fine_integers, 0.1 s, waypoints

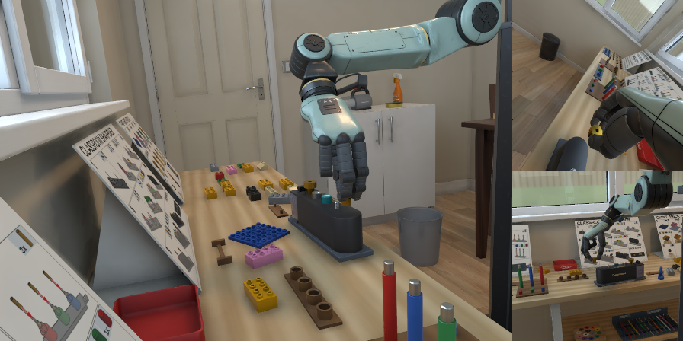R 529 8 135, -1 0 -100, 37 93 0, 16, tips 19 39 148, 31 75 150, 7 75 149, -13 52 68. Base. Camera 955 542 325, -42 -88 -21, -89 45 -9
52897,763,13540,-5917,-30790,60,1616,1878,3946,14821,3053,7465,14958,693,7479,14921,-1337,5193,6779,0,0,0

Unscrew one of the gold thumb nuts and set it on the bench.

53075,1335,13532,-7191,-30584,-4,199,2164,7346,13327,2758,5674,14273,757,5838,14230,-1336,5202,6782,0,0,-1
